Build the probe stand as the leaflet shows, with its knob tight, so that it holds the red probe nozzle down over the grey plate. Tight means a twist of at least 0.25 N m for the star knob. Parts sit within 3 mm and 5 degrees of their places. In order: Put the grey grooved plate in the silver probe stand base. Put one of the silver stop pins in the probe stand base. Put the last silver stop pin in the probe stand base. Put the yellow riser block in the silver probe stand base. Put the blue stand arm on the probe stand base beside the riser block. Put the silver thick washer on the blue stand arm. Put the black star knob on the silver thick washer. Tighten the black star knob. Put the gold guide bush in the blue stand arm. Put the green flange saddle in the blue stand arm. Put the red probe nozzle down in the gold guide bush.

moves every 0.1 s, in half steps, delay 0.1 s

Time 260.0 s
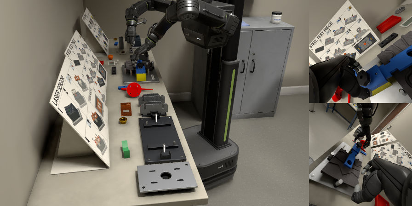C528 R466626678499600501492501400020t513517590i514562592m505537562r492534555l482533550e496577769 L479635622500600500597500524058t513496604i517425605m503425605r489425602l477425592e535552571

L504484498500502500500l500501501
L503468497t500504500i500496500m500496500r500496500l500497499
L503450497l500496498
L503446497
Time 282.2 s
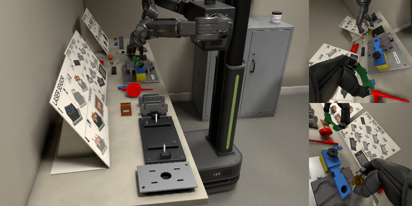C528 R475621655500600501416500447026t513519604i518558605m503559605r490553602l477554592e494562743 L477618594501600500561500420057t512493605i518424606m504423605r489427602l477425592e551566533

R503518503
R504534504
R506544505
R506552505
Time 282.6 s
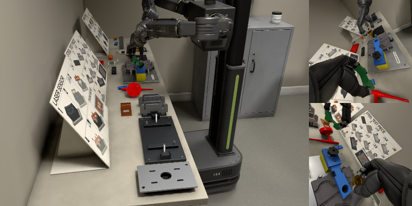C528 R475622655500600501416500446026t513519604i518558605m503559605r490553602l477554592e493564743 L477618594501600500561500420057t512493605i518424606m504424605r489427602l477425592e551566533

R506554505
R503548506
R503538503
R503528503
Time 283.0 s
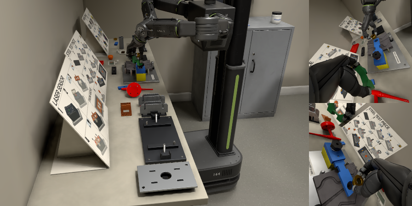C528 R476631656500600501416500447026t513519604i518558605m503559605r490553602l477554592e492569742 L477618594501600500561500420057t512493605i518424606m504424605r489427602l477425592e551566533

R501518501
R501510501
hold
hold
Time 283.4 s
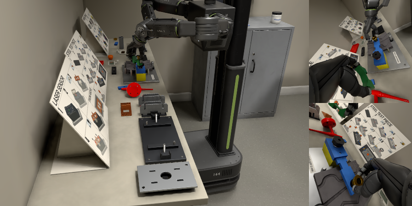C528 R476636656500600501415500447026t513519604i518558605m503559605r490553602l477554592e491571742 L477618594501600500561500420057t512493605i518424606m504424605r489427602l477425592e551566533

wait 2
R503500500
R504504501e498496496
R504506501
R504508501
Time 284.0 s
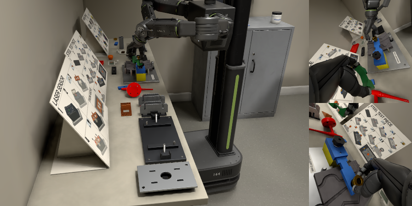C528 R476637656500600501415500447026t513519604i518558605m503559605r490553602l477554592e491572742 L477618594501600500561500420057t512493605i518424606m504424605r489427602l477425592e551566533

R504508501 Lt503474496m499510498
R501508501
R501508501
R501508501
